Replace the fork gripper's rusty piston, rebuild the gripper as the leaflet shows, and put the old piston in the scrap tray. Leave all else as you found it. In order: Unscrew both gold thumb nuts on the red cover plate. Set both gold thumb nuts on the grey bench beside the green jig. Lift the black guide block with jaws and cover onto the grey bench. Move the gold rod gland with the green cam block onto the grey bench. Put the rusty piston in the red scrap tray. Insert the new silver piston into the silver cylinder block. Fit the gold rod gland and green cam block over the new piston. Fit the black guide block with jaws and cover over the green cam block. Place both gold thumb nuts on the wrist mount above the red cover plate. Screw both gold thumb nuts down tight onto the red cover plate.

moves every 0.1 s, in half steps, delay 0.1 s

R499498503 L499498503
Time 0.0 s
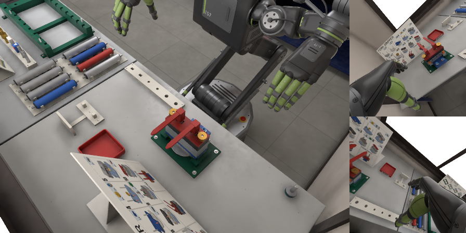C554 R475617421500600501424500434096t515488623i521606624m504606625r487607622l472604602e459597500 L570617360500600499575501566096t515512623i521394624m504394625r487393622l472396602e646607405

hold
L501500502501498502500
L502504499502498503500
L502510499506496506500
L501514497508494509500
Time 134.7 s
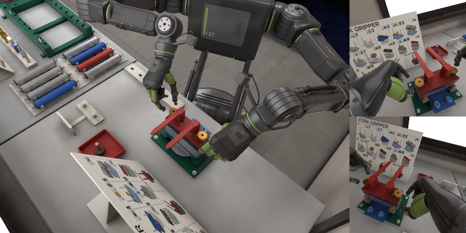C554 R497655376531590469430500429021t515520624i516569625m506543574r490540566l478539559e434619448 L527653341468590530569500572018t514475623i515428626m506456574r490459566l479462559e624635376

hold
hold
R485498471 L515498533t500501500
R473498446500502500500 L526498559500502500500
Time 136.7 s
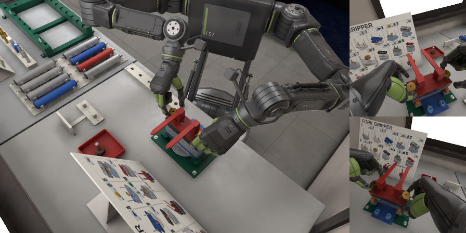C554 R502655373531590469429500429025t515521624i515577626m506544574r490540566l478539559e438619443 L522654344469590531570500572028t517485625i515428625m506456574r490459566l479461559e620635375

R507500519i500493499 L498498480t496490499
R506498518i500492499 L497500483t497488498
R486498511 L517498493t500487498
R462498499i501492499 L537498508t502489499
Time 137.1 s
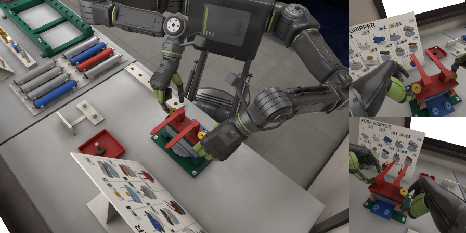C554 R503655376531590469429500430024t515521624i514576625m506544574r490540566l478539559e438619444 L522654341469590531570500572027t511483625i515427625m506456574r490459566l479461559e619635375

R455498471i501497500 L545498536t503497500
R462498448i501502501e498504504 L538498557t502504501
R488500460i500503501 L514498543
R514498485 L490498518t501504501e496492498
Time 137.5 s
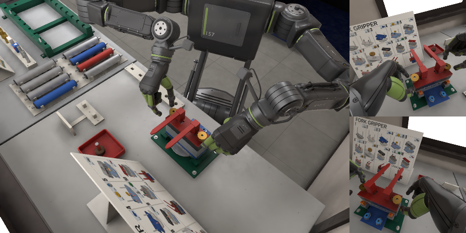C554 R494656369531590469429501429022t515521624i515571625m506543574r490540566l478539559e435620447 L530654348468590530569501572020t515476624i515427625m506456574r490459566l479461559e629636378

R521496497 L477498509i500500501
R521498497 L474498511
R519500493t507499501 L479498515i501502501
R519500489t508501501 L484500516i502505500
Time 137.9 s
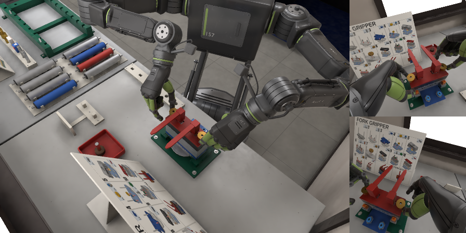C554 R497655368531590470430501429024t509519624i515573626m506544574r490540566l478539559e438619444 L526654349468590530569500572025t515479625i514422626m506456574r490459566l479461559e627635377

R513498483t509503500 L491500519i502507500
R510498485t509506500 L490500518i502508499
R522498510t507509499 L475498494i501509499
R535496535t504509499 L464498470i501509499
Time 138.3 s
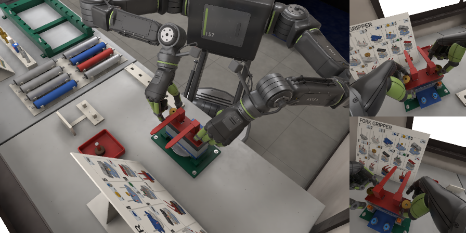C554 R500656365531590470430500429027t518516625i515573626m506544574r490540566l478539559e440619441 L524654351468590530570500572024t515479625i516425626m506456574r490459566l479461559e624635376

R521496536t499504500 L479498468i500502500
R498498524t496499500 L502498480i499498500
R488498519 L514498485t499499499i499497500
R491498519t497498500 L514498485
